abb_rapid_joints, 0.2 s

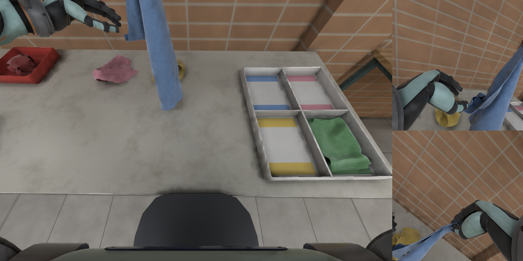R joints 141 30 -69 73 107 -115 116, 546 85 447, 35 6 -94, 94 -8 34, 0, tips 12 38 102, 18 48 105, 4 46 104. L joints 151 94 -137 117 150 -8 34, 555 192 288, 13 -87 -48, -99 -12 -5, 23, tips 12 -22 105, 18 -57 105, 3 -57 105. Torso joints 155. Base. Head 0 49. Camera 193 2 446, 46 0 -89, 0 -100 0
T_ROB_R: MoveAbsJ [141.2,29.7,-69.5,73.3,107.0,-115.0,115.6], vmax, fine, tool0;
T_ROB_R: g_MoveTo 0.0;
T_ROB_R: Set_thumb [12.1,37.8,102.2];
T_ROB_R: Set_index [17.6,48.0,104.9];
T_ROB_R: Set_middle [4.2,45.5,103.6];
T_ROB_L: MoveAbsJ [151.4,94.1,-137.5,117.1,150.1,-7.6,33.7], vmax, fine, tool0;
T_ROB_L: g_MoveTo 22.9;
T_ROB_L: Set_thumb [12.3,-21.7,104.6];
T_ROB_L: Set_index [17.6,-57.2,105.0];
T_ROB_L: Set_middle [3.3,-57.3,105.4];
Set_torso [155.5];
Set_base [0.0,0.0,0.0];
Set_head [0.0,48.7];

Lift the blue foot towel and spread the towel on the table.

T_ROB_R: MoveAbsJ [141.5,29.7,-69.4,73.1,107.1,-115.1,115.5], vmax, fine, tool0;
T_ROB_R: Set_thumb [14.4,49.6,97.1];
T_ROB_R: Set_index [16.8,37.7,100.3];
T_ROB_R: Set_middle [3.4,43.6,102.2];
T_ROB_L: MoveAbsJ [145.3,97.2,-128.3,118.6,146.9,-10.3,35.5], vmax, fine, tool0;
T_ROB_L: g_MoveTo 24.1;
T_ROB_L: Set_thumb [12.4,-21.4,104.6];
T_ROB_L: Set_index [17.6,-57.4,105.0];
T_ROB_L: Set_middle [3.3,-57.7,105.4];
Set_torso [154.3];
Set_base [0.0,0.1,0.0];
